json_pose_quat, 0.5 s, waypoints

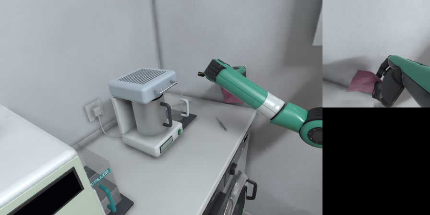R 580 -229 132, -10 -43 -90, -20 -88 44, 0, tips 24 47 133, 29 63 135, 9 56 78. Camera 341 646 523, 57 -67 -47, -80 -59 -12
{"arm": {"position": [0.580, -0.229, 0.132], "rotation": [0.223, 0.968, -0.110, -0.026], "gripper": 0.000, "thumb": [0.024, 0.047, 0.133], "index": [0.029, 0.063, 0.135], "middle": [0.009, 0.056, 0.078]}}

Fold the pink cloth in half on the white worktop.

{"arm": {"position": [0.580, -0.228, 0.128], "rotation": [0.224, 0.968, -0.114, -0.019], "thumb": [0.025, 0.053, 0.130], "index": [0.030, 0.057, 0.131], "middle": [0.009, 0.056, 0.079]}}
